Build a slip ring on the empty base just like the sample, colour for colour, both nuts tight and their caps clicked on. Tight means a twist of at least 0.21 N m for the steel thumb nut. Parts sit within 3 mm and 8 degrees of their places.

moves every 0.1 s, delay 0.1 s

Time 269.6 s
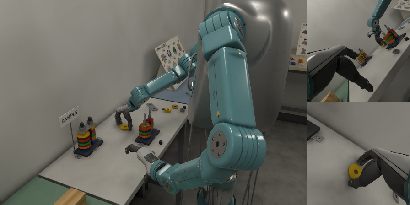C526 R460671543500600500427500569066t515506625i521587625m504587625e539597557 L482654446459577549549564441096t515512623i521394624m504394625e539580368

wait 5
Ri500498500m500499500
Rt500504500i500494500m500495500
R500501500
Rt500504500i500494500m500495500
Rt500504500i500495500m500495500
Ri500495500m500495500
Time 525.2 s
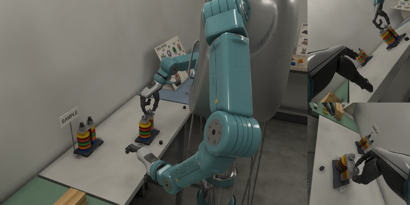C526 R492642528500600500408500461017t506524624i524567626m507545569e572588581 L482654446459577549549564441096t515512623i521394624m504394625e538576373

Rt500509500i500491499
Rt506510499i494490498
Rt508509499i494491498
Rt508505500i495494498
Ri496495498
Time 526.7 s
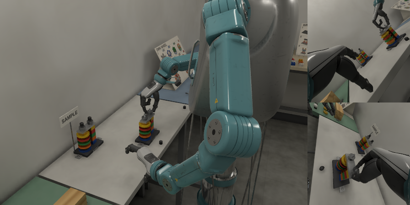C526 R492642528500600500408500461013t514527625i515564626m507545569e572588581 L482654446459577549549564441096t515512623i521394624m504394625e538576373

Rt494498500i506502500
Rt488502500i512497500
Rt485507500i514493500
Rt489508499i510492499
Rt497509499i503492499
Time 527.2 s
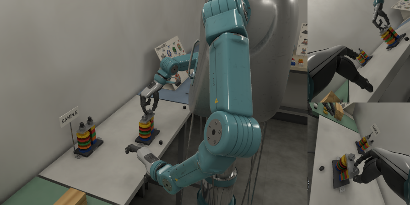C526 R492642528500600500408500461015t503525625i527565626m507545569e572588581 L482654446459577549549564441096t515512623i521394624m504394625e538576373

Rt505509499i497491498
Rt508510499i494490498
Rt508506500i495494498
Rt508505500
Rt509505500i495495498
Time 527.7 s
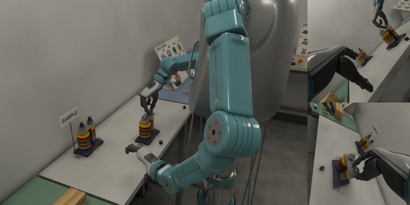C526 R492642528500600500408500461003t501533624i529557625m507545569e572588581 L482654446459577549549564441096t515512623i521394624m504394625e538576373

Rt510505499i495495498
Rt511505499i494495498
Rt511505498i493495497
Rt512507498i493494497
Rt511508498i494493498
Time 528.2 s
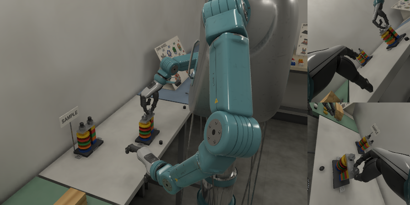C526 R492642528500600500408500461009t506529624i523561626m507545569e572588581 L482654446459577549549564441096t515512623i521394624m504394625e538576373

Rt509509498
Rt504500500i497501500
Rt502497499i499504499
Rt501496499i500505499
Rt497497500i504503500
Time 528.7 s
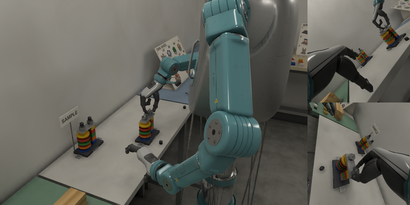C526 R492642528500600500408500461015t514525624i515565626m507545569e572588581 L482654446459577549549564441096t515512623i521394624m504394625e538576373

Rt490500500i509500500
Rt486505500i514495500
Rt487508500i513492500
Rt493509500i506492500
Rt502509500i499491499
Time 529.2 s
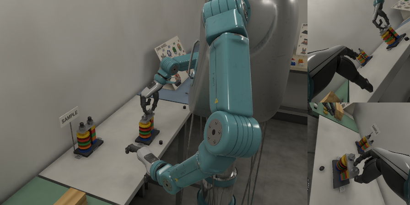C526 R492642528500600500408500461012t500527624i530564625m507545569e572588581 L482654446459577549549564441096t515512623i521394624m504394625e538576373

Rt507510499i494490498
Rt509506500
Ri495494498
Rt508505500i495495498
Rt509505499i495495498
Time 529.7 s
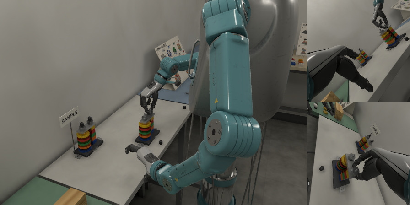C526 R491642528500600500408500461003t501533624i528557626m507545569e572588581 L482654446459577549549564441096t515512623i521394624m504394625e538576373

Rt510505498i494495497
Rt512505498i494495497
Rt512506498i494494497
R500500500t511508498i494493498
Rt509509498i495492498
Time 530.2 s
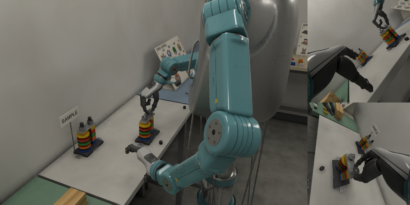C526 R491642528500600500408500461010t506529624i522562625m507545569e572588581 L482654446459577549549564441096t515512623i521394624m504394625e538576373

Rt505500500i496501500
Rt503498500i498503500
Rt502496499i500505499
Rt499497499i502504499
Rt492499500i507501500
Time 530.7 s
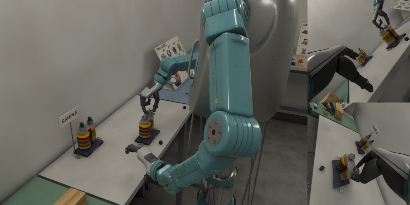C526 R492642528500600500408500461016t514525624i515566626m507545569e572588581 L482654446459577549549564441096t515512623i521394624m504394625e538576373

Rt486503500i512497500
Rt485507500i514493500
Rt491509500i509492500
Rt499509500i502492499
Rt506510499i496490498
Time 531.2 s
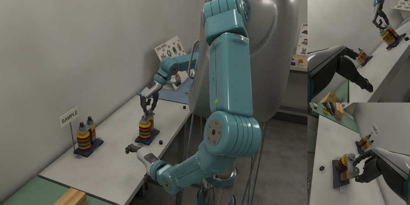C526 R492642528500600500408500461010t498529624i531562625m507545569e572588580 L482654446459577549549564441096t515512623i521394624m504394625e538576373

Rt508510499i494490498
Rt508505500i495494499
Rt508505500
Rt509505500i495495498
Rt510505499i494496497
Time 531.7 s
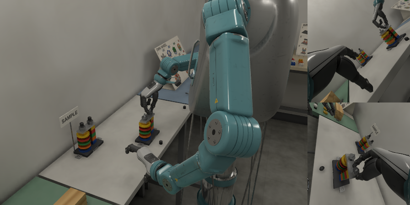C526 R491642528500600500408500461003t501533624i528557626m507545569e572588580 L482654446459577549549564441096t515512623i521394624m504394625e538576373

Rt511505498i493496497
Rt512506498i494495497
Rt511507498i494494498
Rt510508498i495493498
Rt509509498
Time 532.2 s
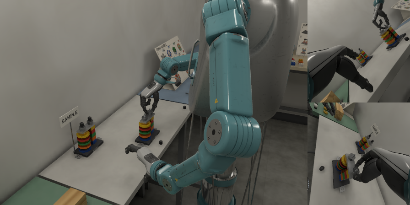C526 R491642528500600500408500461011t509528624i520563625m507545569e572588581 L482654446459577549549564441096t515512623i521394624m504394625e538576373

Rt504499500i498502500
Rt502496500i499504500
Ri500505500
Rt495498500i505503500
Rt489502500i511499500
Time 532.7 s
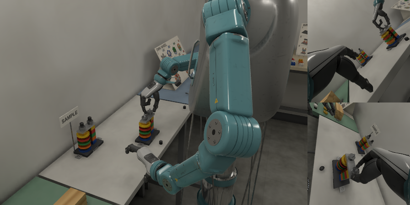C526 R492642528500600500408500461017t514524625i515567626m507545569e572588581 L482654446459577549549564441096t515512623i521394624m504394625e538576373

Rt485506500i514494500
Rt487508500i511492500
Rt495508499i504492499
Rt504509499i498491498
Rt508510499i494490498
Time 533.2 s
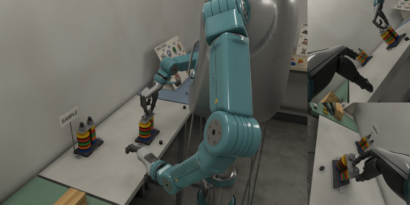C526 R492642528500600500408500461010t498529625i531562626m507545569e572588580 L482654446459577549549564441096t515512623i521394624m504394625e538576373

Rt509506500
Rt508505500i495494499
Rt509505499i496495497
R500501500t510505499i495495497
Rt510505498i494495497
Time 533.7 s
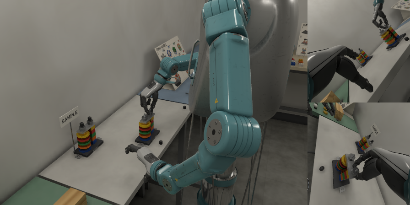C526 R491642528500600500408500461004t501532624i527558626m507545569e572588580 L482654446459577549549564441096t515512623i521394624m504394625e538576373

Rt511505498i493495497
Rt512506498i494494498
Rt511508498i494493498
Rt510509498
Rt505500500i497501500
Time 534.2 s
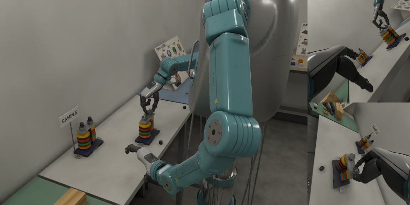C526 R491643528500600500408500461012t510527624i518563626m507545569e572588580 L482654446459577549549564441096t515512623i521394624m504394625e538576373

Rt503497500i499504500
Rt501496500i500505500
Rt497497500i503503500
Rt491500500i509500500
Rt486505500i513496500
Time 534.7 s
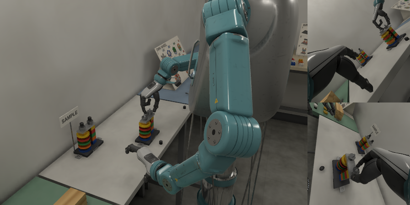C526 R492643528500600500408500461017t515524624i516567626m507545569e572588580 L482654446459577549549564441096t515512623i521394624m504394625e538576373

Rt486508500i513493500
Rt492508499i507492499
Rt500509499i500492498
Rt506510499i495490498
Rt508509499i494491498
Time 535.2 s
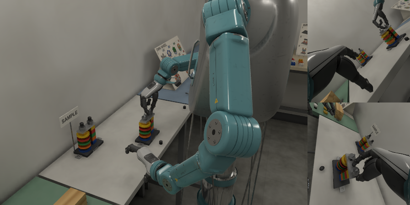C526 R491643528500600500408500461005t499532624i531559625m507545569e572589580 L482654446459577549549564441096t515512623i521394624m504394625e538576373

Rt508505500i495494499
Rt508505500
Rt509505500i495495498
Rt510505499i494495497
Rt511505498i493495497
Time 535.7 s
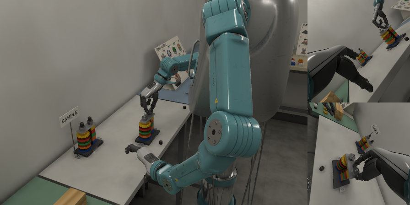C526 R491642528500600500408500461004t501532624i527558626m507545569e572588580 L482654446459577549549564441096t515512623i521394624m504394625e538576373

Rt512506498i494495497
Rt512507498i495494498
Rt510509498i495493498
Rt508510498
Rt503499500i497502500
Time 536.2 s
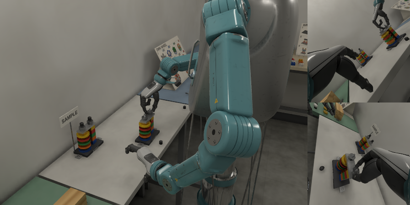C526 R491643528500600500408500461012t510527624i519563626m507545569e572588580 L482654446459577549549564441096t515512623i521394624m504394625e538576373

Rt502496500i500505500
Rt500496499i502505499
Rt494498499i506502499
Rt488502500i512498500
Rt485507500i514494500
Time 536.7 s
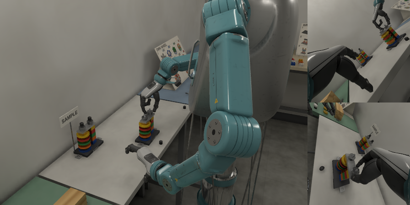C526 R491643528500600500408500461018t513523624i518568625m507545569e572588580 L482654446459577549549564441096t515512623i521394624m504394625e538576373

Rt489508500i510492500
Rt497509500i503492500
Rt504510500i496491499
Rt508510499i494490498
Rt508506500i495493498
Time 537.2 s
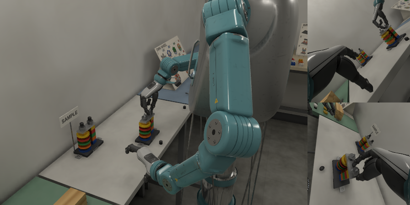C526 R491643528500600500408500461005t499532624i531559625m507545569e572589580 L482654446459577549549564441096t515512623i521394624m504394625e538576373

Rt508505500i496494498
Rt509505499i495495497
Rt510505499i495495498
Rt511505498i494495497
Rt511506498i493495497
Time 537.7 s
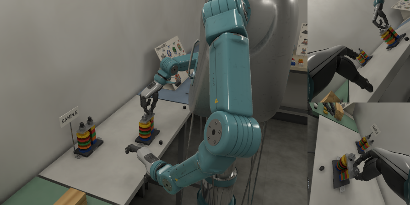C526 R491643528500600500408500461006t503531624i526559625m507545569e572588580 L482654446459577549549564441096t515512623i521394624m504394625e538576373

Rt512507498i494494497
Rt511508498i495493498
Ri496492498
Rt504499500i496501500
Rt502497500i498504500
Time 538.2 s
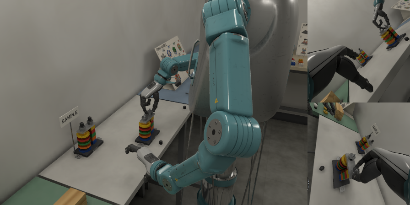C526 R492643528500600500408500461012t512527624i517563626m507545569e572588580 L482654446459577549549564441096t515512623i521394624m504394625e538576373

Rt501496500i500505500
Rt497498500i504503500
Rt490501500i510500500
Rt486505500i514495500
Rt487508500i513493500
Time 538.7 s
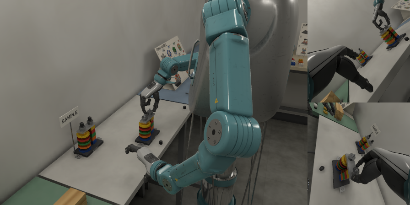C526 R491642528500600500408500461018t510523625i520568626m507545569e572588580 L482654446459577549549564441096t515512623i521394624m504394625e538576373

Rt494508499i506492499
Rt502509499i499491498
Rt507510499i494490498
Rt508506500
Rt508505500
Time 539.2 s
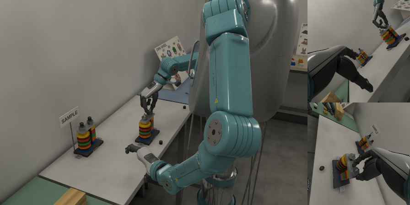C526 R491643528500600500408500461003t500533624i530557625m507545569e572588580 L482654446459577549549564441096t515512623i521394624m504394625e538576373

Rt508505499i495495498
Rt509505499
Rt510505499i494496498
Rt511506498i494495497
Rt512506498i494495497
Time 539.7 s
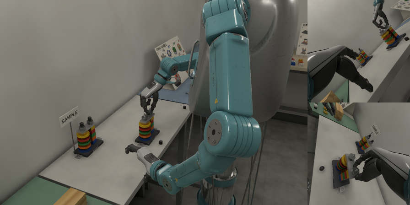C526 R491642528500600500408500461006t503531624i526559626m507545569e572588580 L482654446459577549549564441096t515512623i521394624m504394625e538576373

Rt511508498i494493497
Rt510509498i495493498
Rt505500500i496501500
Rt503498500i498503500
Rt502496500i500505500
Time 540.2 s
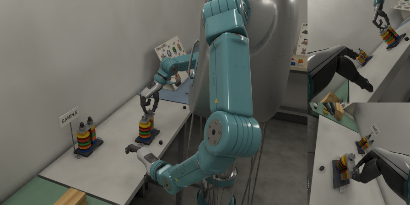C526 R492643528500600500408500461013t513527625i516564626m507545569e572588580 L482654446459577549549564441096t515512623i521394624m504394625e538576373

Rt499497500i502504500
Rt493499500i507501500
Rt487503500i513496500
Rt485507500i513493500
Rt491508499i509492499
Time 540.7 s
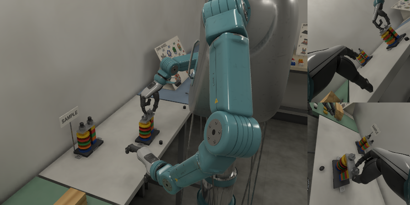C526 R491643528500600500408500461017t507524625i523567626m507545569e572588580 L482654446459577549549564441096t515512623i521394624m504394625e538576373

Rt498509499i501492499
Rt505510499i496491498
Rt508510499i494490498
Rt508506500i495494499
Rt508505500
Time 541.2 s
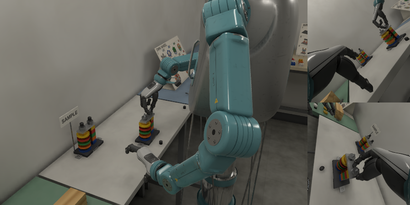C526 R491643528500600500408500461003t500533624i529557625m507545569e572589580 L482654446459577549549564441096t515512623i521394624m504394625e538576373

Rt509505500i495495498
Rt510505499i495495497
Rt511505498i494495497
Rt512506498i494495497
Rt512507498i494494498
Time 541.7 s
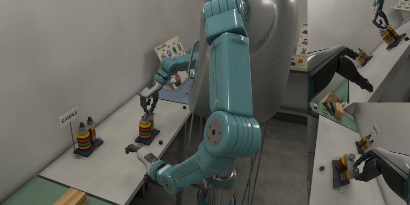C526 R491642528500600500408500461008t504530624i524560626m507545569e572588580 L482654446459577549549564441096t515512623i521394624m504394625e538576373

Rt511508498i495493498
Ri496492498
Rt504499500i497502500
Rt502496500i499505500
Rt500496499
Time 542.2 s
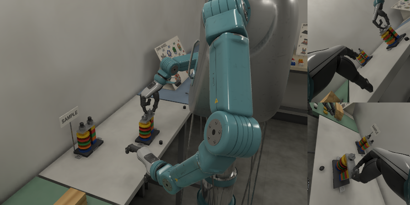C526 R491643528500600500408500461013t514526625i515564626m507545569e572588580 L482654446459577549549564441096t515512623i521394624m504394625e538576373

Rt495498499i505503499
R500501500t489502500i511498500
Rt485506500i514494500
Rt487508500i511493500
Rt495508500i504492499
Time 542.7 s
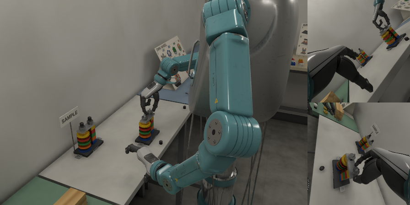C526 R491643528500600500408500461017t507524624i524567626m507545569e572589580 L482654446459577549549564441096t515512623i521394624m504394625e538576373

Rt503509500i498491499
Rt508510499i494490498
Rt509506500i495493498
hold
Rt509505500i496495498
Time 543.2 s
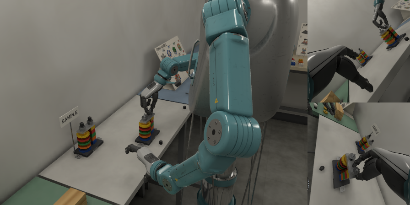C526 R492643528500600500408500461003t501533624i528557626m507545569e572589580 L482654446459577549549564441096t515512623i521394624m504394625e538576373

Rt510505499i495495498
Rt511505498i494495497
Rt511505498i493495497
Rt511506498i493494497
Rt511508498i494493498
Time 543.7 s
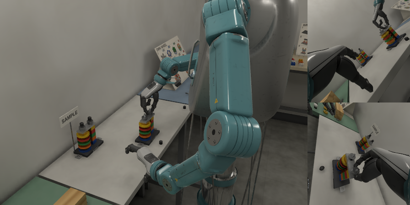C526 R491643528500600500408500461009t505529624i523561626m507545569e572589580 L482654446459577549549564441096t515512623i521394624m504394625e538576373

Rt510509498i496492498
Rt505500500i497501500
Rt503497500i499503500
Rt501496499i499505499
Rt498497499i503503499
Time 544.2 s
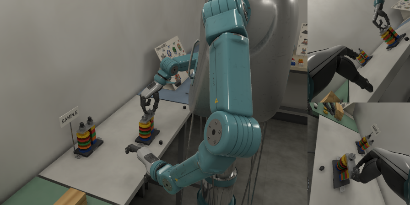C526 R492643528500600500408500461014t514525625i516565626m507545569e572589580 L482654446459577549549564441096t515512623i521394624m504394625e538576373

Rt491500500i508501500
Rt486504500i513496500
Rt485508500i513493500
Rt492508500i508492500
Rt500509500i500492499
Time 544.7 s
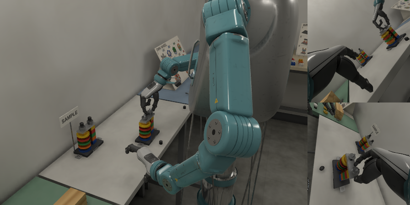C526 R492643528500600500408500461013t501526624i529564625m507545569e572589580 L482654446459577549549564441096t515512623i521394624m504394625e538576373

Rt507510499i495490498
Rt508509499i494491498
Rt508505500i496494499
Rt508505500i495495498
Rt509505499
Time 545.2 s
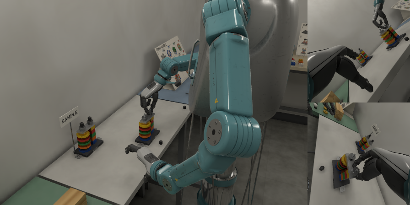C526 R491643528500600500408500461003t501533624i528557626m507545569e572589580 L482654446459577549549564441096t515512623i521394624m504394625e538576373

Rt510505499i494495497
Rt511505498i494495497
Rt512506498i494495497
Rt512507498i494494498
Ri495493498
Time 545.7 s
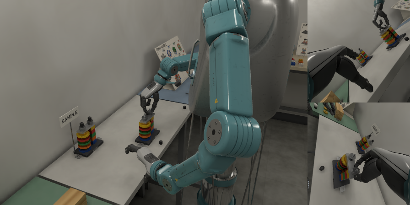C526 R491643528500600500408500461010t507528624i522562625m507545569e572589580 L482654446459577549549564441096t515512623i521394624m504394625e538576373

Rt508509498
Rt503498500i498502500
Rt502496500i499505500
Rt500496500i501505500
Rt494498500i506502500
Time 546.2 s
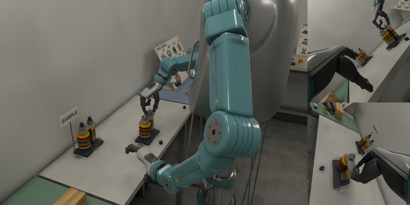C526 R492643528500600500408500461015t514525624i516565626m507545569e572589580 L482654446459577549549564441096t515512623i521394624m504394625e538576373

Rt488503500i512497500
Rt485507500i514493500
Rt489509500i510492500
Rt497508499i503492499
Rt504509499i496491498
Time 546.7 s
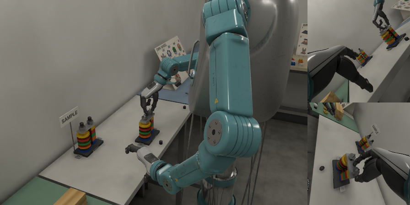C526 R492643528500600500408500461010t499528625i531562626m507545569e572589580 L482654446459577549549564441096t515512623i521394624m504394625e538576373

Rt508510499i494490498
Rt508506500i495494498
Rt508505500
Rt509505499i495495497
Rt510505499i495495498
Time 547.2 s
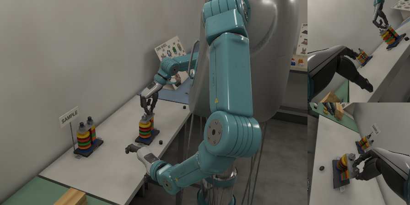C526 R492643528500600500408500461003t501533624i528557625m507545569e572589580 L482654446459577549549564441096t515512623i521394624m504394625e538576373

Rt511505499i494495498
Rt511505498i493495497
Rt511507498i493494497
Rt511508497i494493497
Rt509509498
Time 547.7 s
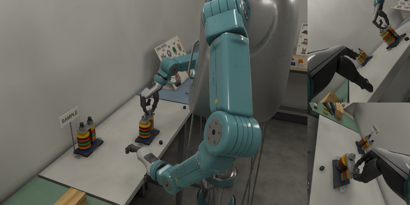C526 R492643528500600500408500461011t508528624i520562625m507545569e572589580 L482654446459577549549564441096t515512623i521394624m504394625e538576373

Rt504500500i497501500
Rt502497500i499504500
Rt501496500i500505500
Rt497497500i504503500
Rt490501500i509500500
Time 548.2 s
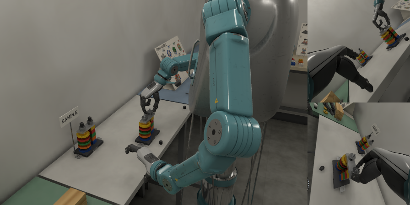C526 R492643528500600500408500461017t514524624i515566625m507545569e572589580 L482654446459577549549564441096t515512623i521394624m504394625e538576373

Rt486505500i514495500
Rt487508500i513493500
Rt493508500i506492500
Rt502509499i499491499
Rt507510499i494490498
